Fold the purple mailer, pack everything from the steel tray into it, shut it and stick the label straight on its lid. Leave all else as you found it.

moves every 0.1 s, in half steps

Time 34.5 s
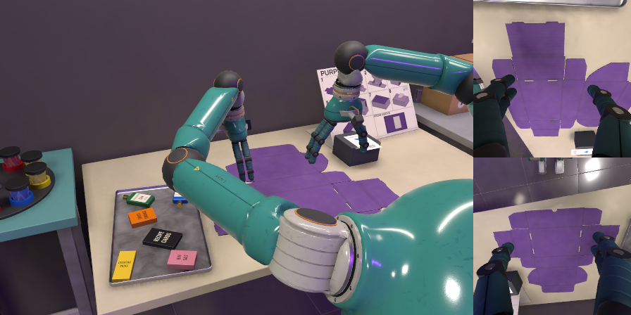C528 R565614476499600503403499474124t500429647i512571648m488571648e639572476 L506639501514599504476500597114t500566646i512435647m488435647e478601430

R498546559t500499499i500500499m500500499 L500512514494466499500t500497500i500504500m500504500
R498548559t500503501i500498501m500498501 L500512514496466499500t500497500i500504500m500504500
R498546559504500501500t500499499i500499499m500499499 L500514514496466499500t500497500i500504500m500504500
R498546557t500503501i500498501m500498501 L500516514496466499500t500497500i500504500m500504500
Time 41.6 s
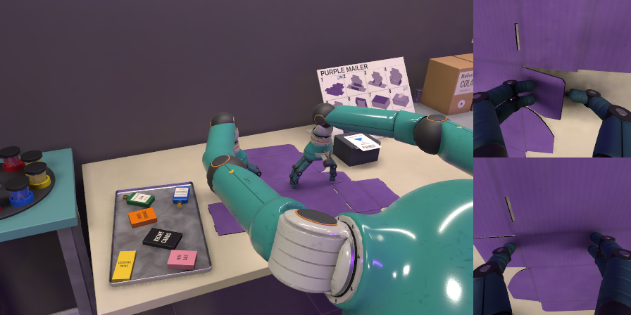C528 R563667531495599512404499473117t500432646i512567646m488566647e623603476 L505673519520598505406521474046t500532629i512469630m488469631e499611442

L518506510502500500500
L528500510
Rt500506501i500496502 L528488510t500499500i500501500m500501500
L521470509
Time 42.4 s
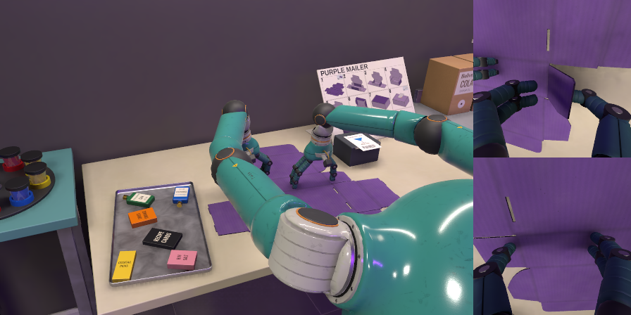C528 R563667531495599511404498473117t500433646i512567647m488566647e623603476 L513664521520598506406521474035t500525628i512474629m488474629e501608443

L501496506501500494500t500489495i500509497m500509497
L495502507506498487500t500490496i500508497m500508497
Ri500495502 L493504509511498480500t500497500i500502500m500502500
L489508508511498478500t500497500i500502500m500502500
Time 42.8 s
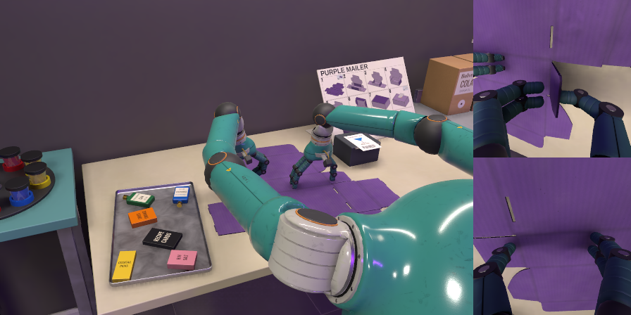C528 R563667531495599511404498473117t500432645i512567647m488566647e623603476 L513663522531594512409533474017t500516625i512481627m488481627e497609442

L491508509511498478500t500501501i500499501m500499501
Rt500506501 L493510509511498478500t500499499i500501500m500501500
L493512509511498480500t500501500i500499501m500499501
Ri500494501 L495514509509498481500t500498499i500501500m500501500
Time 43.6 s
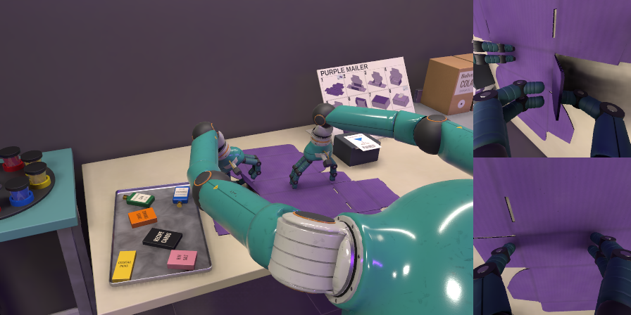C528 R563667531495599512404498473117t500432645i512567646m488566647e623603476 L511667525553581526422559478015t500514624i512483626m488483626e491618436

L501504504500500498500
Lt500491497i500509498m500509498
L500502502t500495500i500505500m500505500
Rt500507502 Lt500493498i500507498m500507498
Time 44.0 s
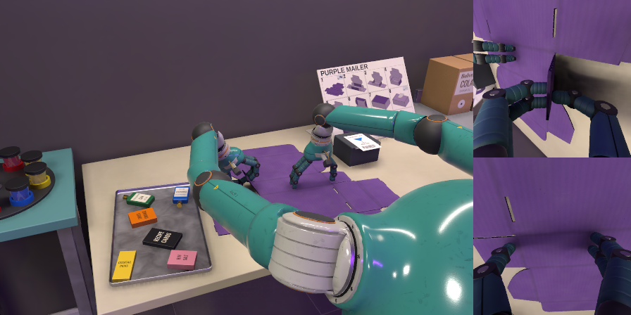C528 R563667531495599512404498473117t500432645i512567646m488566647e623603476 L511667525554580526422559479000t500507624i512490627m488490627e491618436

Ri500493503
Lt500490496i500509497m500509497
Lm500510496
Lt500489495i500510496
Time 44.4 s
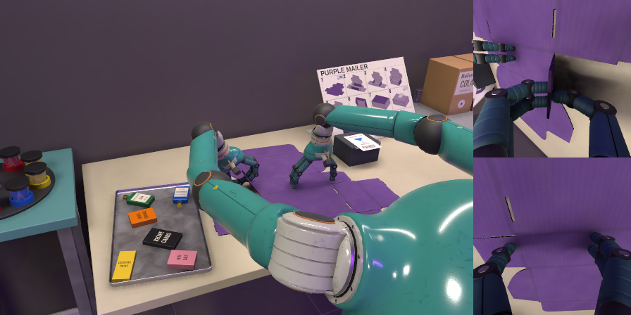C528 R563667531495599512404498473116t500433645i512566647m488566647e623603476 L511667524553580526422559478000t500507625i512491628m488491628e491617436

L503506504t500489494i500511495m500511495
Lm500511494
Rt500507502 Lt500488493i500511494
R500522500t500505502i500495502m500502500
R500508500
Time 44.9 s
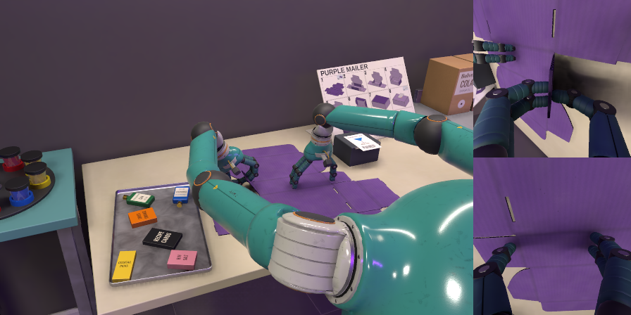C528 R563667531495599512404499473116t500433646i512567647m488567647e623603476 L511667524554580526422559479000t500507626i512491629m488491629e491617436

R500492500t500502502i500497502m500503500
R500474500i500498502
R506462497500504498500t500496499i500501500 L504504499
R540470484494524503500t500496499i500504499 L509502489
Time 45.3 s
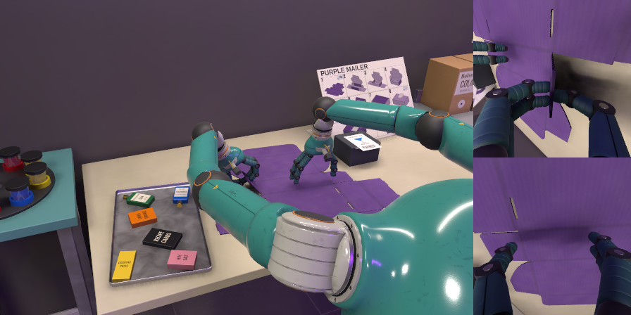C528 R564662530497599511403499476116t500433647i512565648m488569647e624600477 L512667525554580526422559479000t500506627i512491629m488491629e491618436

R579484475487544506500i500505498 L517504475500498500500e468534470
R601490470483554508500t500498499i500502498m500498500 L525504464
R600490466481558509500t500500499i500500499e620492503 L532504457
R600490466481558509500t500504500i500499500m500497501e618490494 L534504453500498500500
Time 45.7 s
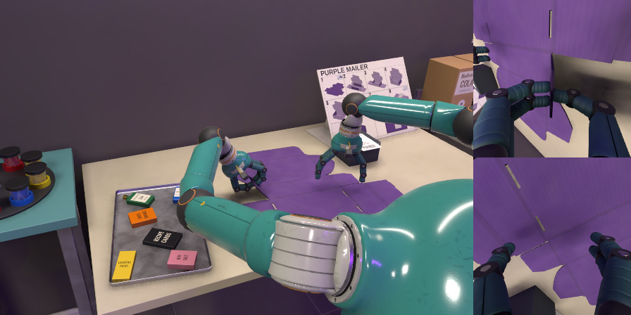C528 R585659523493600502402493517118t500432646i512567647m488568647e647598480 L518667517554580527423559478000t500506627i512491629m488491629e483625429

R602490467481558509500t500502500i500499500m500498500e613492486 L532504453
R602490467481558509500t500503501i500497501m500497501e614494476 L527504462498500500500
R595490469483552508500t500507501i500493501m500494501e603492471 L522504471
R558496480489532506500t500498500i500501500m500501500 L514504484
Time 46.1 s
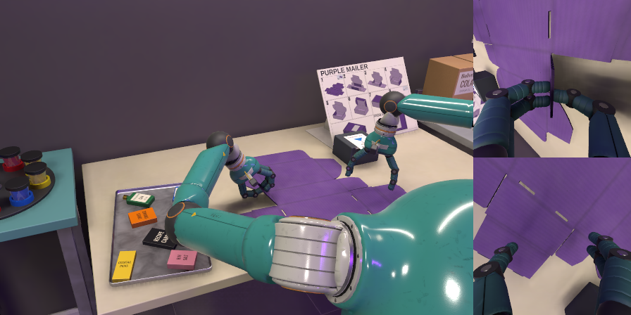C528 R605657516485599494416491554109t500437647i512563647m488563648e671596475 L523667509554580527423559477000t500506627i512491629m488491629e477628422

R519498493494512501500t500497499i500502499m500502499
Ri500503499 L498504500
hold
hold
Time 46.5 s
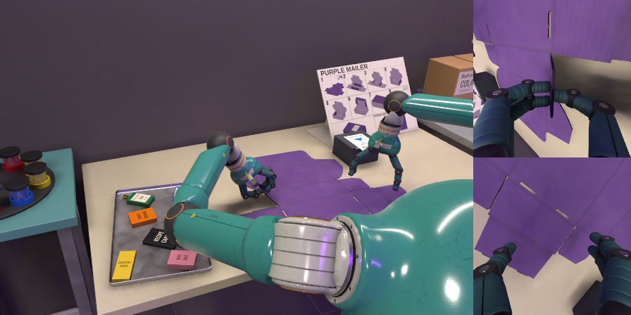C528 R606657516485599493418492556116t500433646i512566647m488566647e673596474 L523667509554580526423559477000t500507627i512491629m488491629e477629422

hold
R502502502
hold
hold
hold
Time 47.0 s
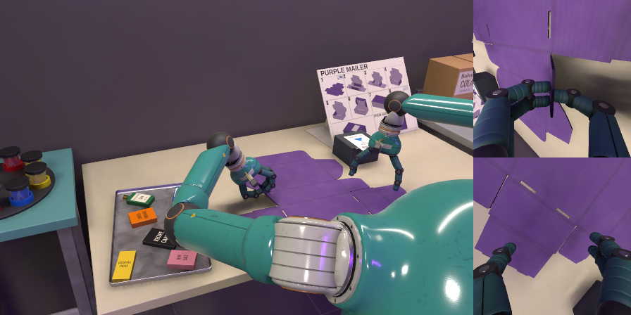C528 R606657516485599493418492556116t500433646i512566647m488566647e673596474 L523667509554580526423559477000t500507627i512491629m488491629e477629422

R548514493489540506500
R595530487479578511500
R611538482477586511500
R593540485479574511500
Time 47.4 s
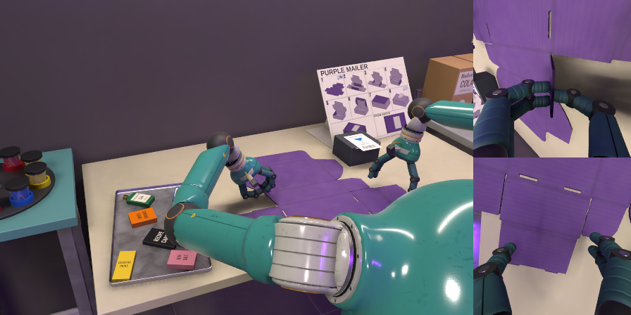C528 R622662514476596490450496586116t500433646i512566647m488566647e688598467 L523667509554580526423559477000t500507627i512491629m488491629e477629422

R553546491487546506500e546504467
R518548498e509508493 L500500498502504502500t500488491m500510495
R502532500500502500500 L507490489508524503500
R504526497498500498500m500499501 L511478480517548504500
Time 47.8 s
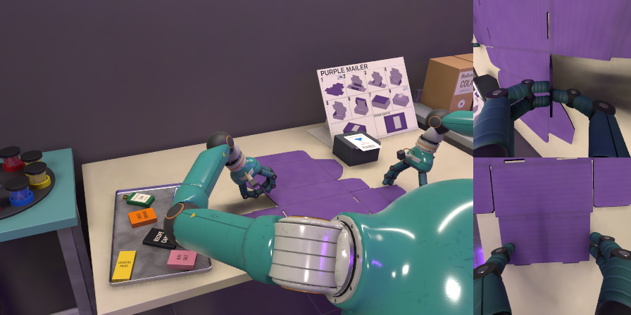C528 R628667513470595492469499595118t500431645i512566647m488567646e694598463 L524666508555580525421559484000t500507627i512490630m488492629e477628422

Rt500502501 L513476474529560506500t500488490i500513491
Rt500503501m500498501 L510482470540562509500
Rt500505501m500497501 L506494469546564512500i500517487m500508495
Rt500506502 L502498473548564511500
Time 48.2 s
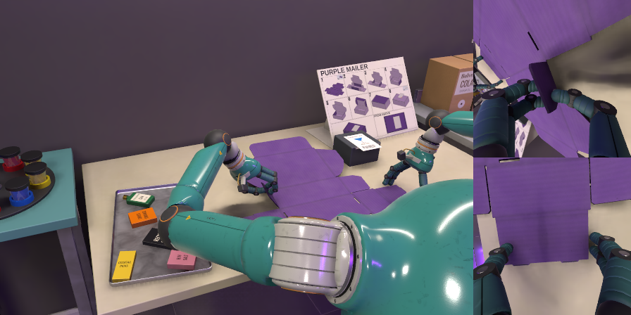C528 R628668513470595492468498595121t500428644i512566647m488568646e694598463 L525663501559578520421551534003t500508627i512484634m488493628e474628418

Rt500507502m500496502 L501502482550564511500i500522484m500506497
Rt500509503 L502504488550564513500
Rt500510503m500495502 L503506492551564515500i500525482m500504499
Rt500511503m500494502 L503506495551564515500
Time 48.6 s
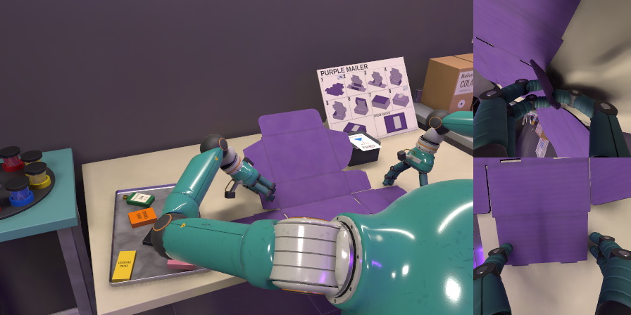C528 R628668513470595492468498595122t500428644i512566647m488569646e694598463 L524663498561576521443524578004t500509627i512482634m488494628e472630415

Rt500512503 L504504499551564515500
Rt500513503m500493502 L506504501551564517500
Rt500514504m500492503 L508502501551562519500
L510500501549562519500t500487492i500517488
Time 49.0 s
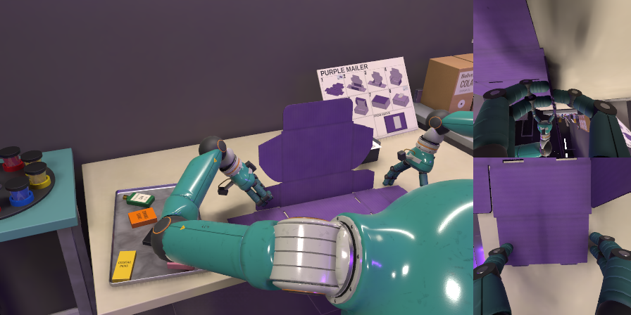C528 R628668513470595491468499595121t500429644i512566647m488569646e694598463 L524663497562575521483487598000t500508626i512489630m488492629e472631414

Rt500515504m500491503 L512498498549562519500
Rm500490503 L514498496549560519500m500507497
Rt500515503m500489503 L515500494547560520500
Rt500516503 L517504490545558520500
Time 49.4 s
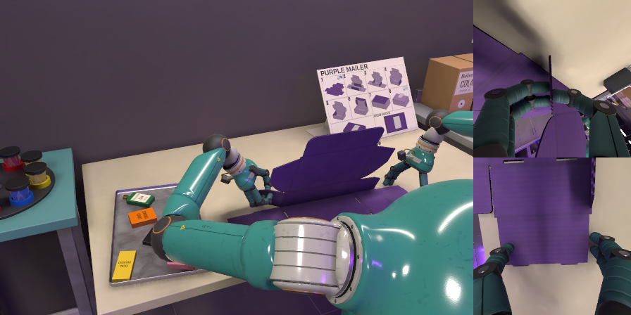C528 R628667513470595491468499595120t500430645i512566647m488569646e694598463 L526662495561577520529455584000t500507627i512490628m488492630e472631414

Rt500516503m500488503 L516508486541552519500
Rt500516503m500487503 L514512486528540512500t500488492i500512493m500506496e499514492
Rt500516503 L502512502498502500500t500491494i500509496m500503498
Rt500516503m500486503 L492510517470462488500t500494496i500506498m500501499
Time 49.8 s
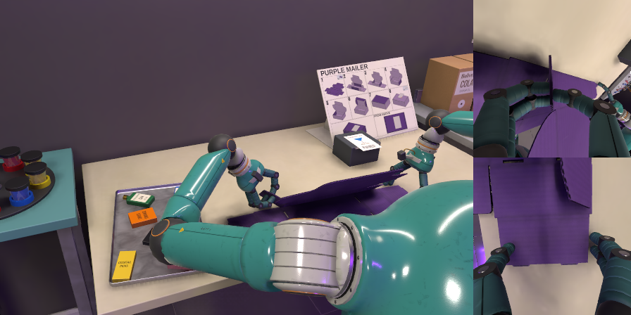C528 R628667513470595491468499595119t500432645i512566647m488570646e694598463 L528661493559578520550445567000t500508627i512490627m488493630e471632413

Rt500516503m500485504 L487510524457444482500t500498499i500502499m500501500
Rt500516503m500485504 L489510520453440480500t500501500i500500499m500499500
Rm500484504 L492508515451440481500t500503501i500498499m500498500
L495506511451438481500t500501501i500500499m500499500
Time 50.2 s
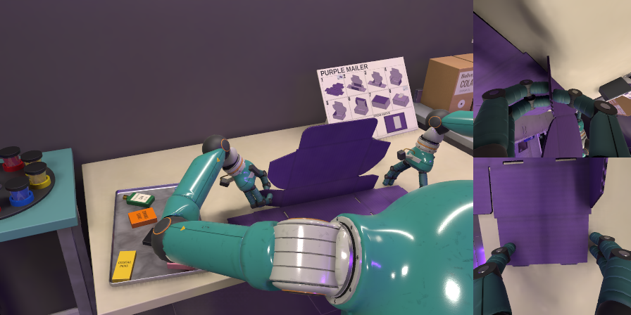C528 R628667513470595491468499595117t500433645i512566647m488569646e694598463 L525663496562576520508469595002t500509627i512489627m488491630e472632414

Rt500516503m500484504 L495504509451440483500t500502500i500499499m500498500
Rm500483503 L495504507453442484500t500505500i500497500m500495500
L499500506454442486500t500511502i500491502m500491501
L501500504454444486500t500507502i500493503m500494501
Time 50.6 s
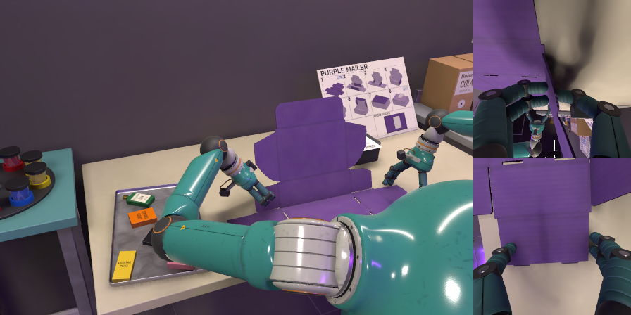C528 R628667513470595491469499595116t500434645i512566647m488567646e694598463 L525663497562576521464504593012t500515628i512485627m488487630e472631414

Rm500483503 L503498506456446486500t500510501i500492502m500492500
Rt500514503m500483504 L503500508456448488500t500506501i500497501m500496500
L503498510458450490500t500507500i500496501m500493500
L504498512464456491500t500503500e507500509
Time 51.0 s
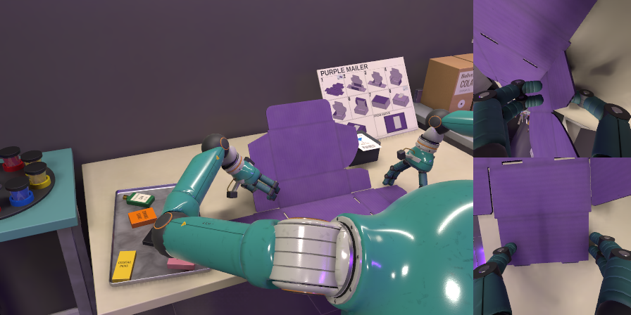C528 R628667513470595491469499595115t500434646i512566647m488567646e694598463 L525663498561577520434536566029t500524630i512478630m488480630e472629416

Rt500513503 L503500508479474495500t500501500
L501502504492490499500
L501500504498498500500
Rm500483503
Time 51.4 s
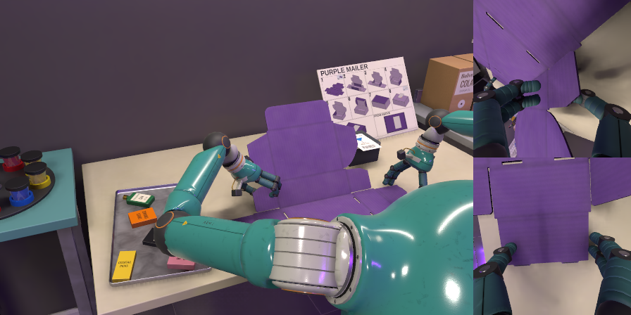C528 R628667513470595491469499595115t500434646i512566647m488566647e694598463 L525662499560577520427543553033t500526630i512477630m488476630e473630417

Rt500512502 L500502500502504502500t500501499i500498500m500498500
L496506488518520512500
L495510477535538521500t500503500i500496500m500497500
L494510471544548526500
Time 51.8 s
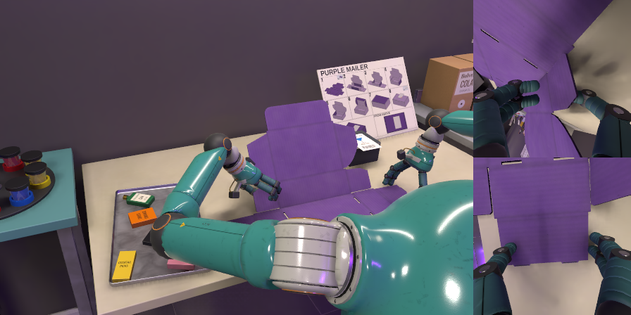C528 R628667513470595491469499595115t500434646i512566647m488566647e694598463 L525663496557579522433529569036t500527629i512475630m488474630e471630414

L494510471544550526500t500504501i500496500m500497500
Rt500511502 L498508468540546529500t500504501m500497500
L505504465537540531500t500504500i500497500m500497500
L527494462521524537500t500504499m500497500
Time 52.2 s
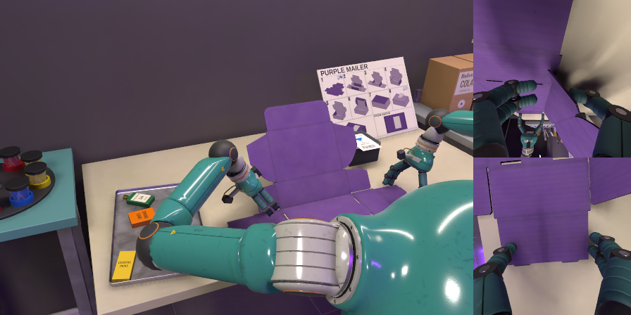C528 R628667513470595491469499595115t500434646i512566647m488566647e694598463 L524664489548583529459492591045t500532630i512471630m488471631e465630406

L549486463506504542500
Rt500510502 L566486479499494538500m500499500
L574492498499494535500t500499500
L573500518500494532500
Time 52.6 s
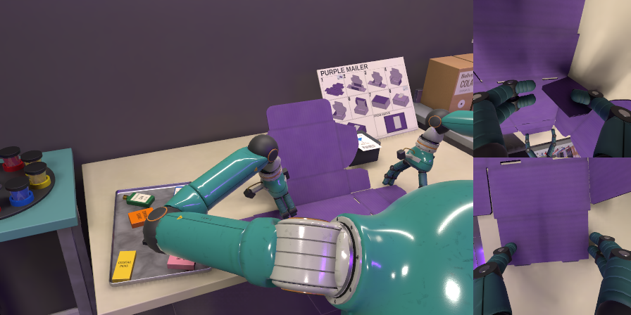C528 R628667513470595491469499595114t500434646i512566647m488566647e694598463 L536662484523592531464478591049t500535629i512470630m488469631e470625416

Rt500509502 L569508533504494530500t500498500
L554514543507496523500t500498500
L534516542508498513500t500498500
L490502501499500496500t500498500
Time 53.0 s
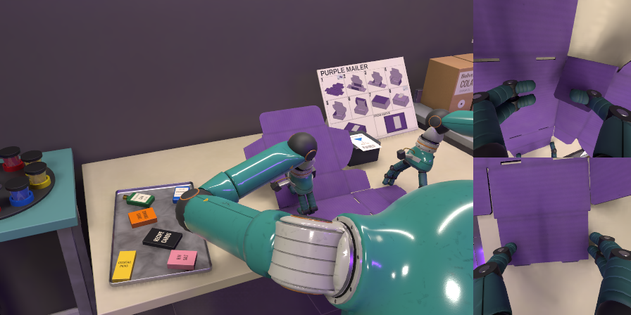C528 R628667513470595491469499595114t500434646i512566647m488565647e694598463 L547664491507593536466468588047t500533629i512469630m488469631e483625429

Rt500508502 L450486459491504479500
L417490455491508465500
R503522495t500506502i500502500m500487504 L409498470494508458500
R503498494498498498500t500505502m500488504 L444490474498506472500
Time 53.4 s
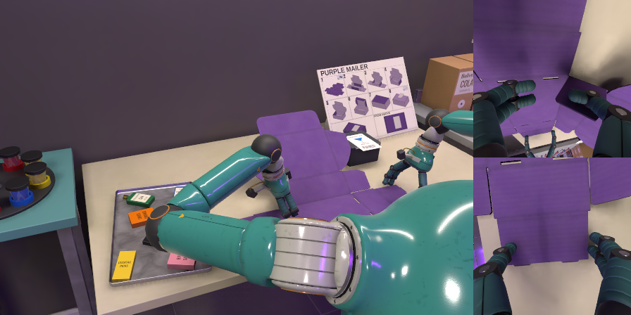C528 R628667513470595491469499595115t500434646i512566647m488565647e694598463 L533662483528591531463481591046t500532629i512469630m488469631e467625412

R501470490500492498500t500504502i500503500m500489504 L489476467501502490500
R482454488506472497500t500498500i500501500m500492503 L515468462
R460456485513452494500t500494498m500507498 L515468460
R445474485517438492500t500493498m500512497 L517474459498500502500
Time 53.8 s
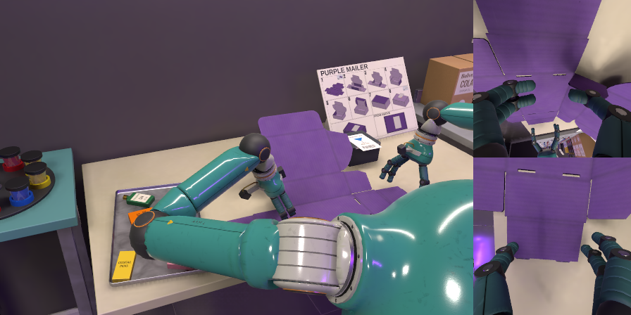C528 R625660511475596491451496587110t500435647i512569646m488557650e692596464 L533656475533589531463482591046t500532629i512469630m488469631e463623407

R441488486519432489500t500496498i500499500m500511496e456492528 L523480460499500504500
R441496486519430489500t500498499 L533490465499498508500
R439494484521430491500t500500499i500499500m500502499 L540500468497498510500
R441498484519430491500t500501500i500499500 L544512472496498513500
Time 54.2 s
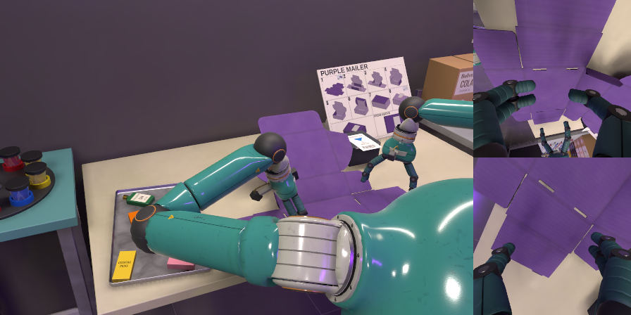C528 R612658507486599495414491551119t500431645i512568647m488567647e683595470 L539653467527591530463481591046t500532629i512469630m488469631e465621410

R441494484521430491500i500499500 L547514477498498516500
R441494484521430491500m500499500 L548518479498498516500
R441494484521432491500t500501500m500499500 L546520479496498515500
R431498483519434491500i500499500e446494520 L546520479496498515500
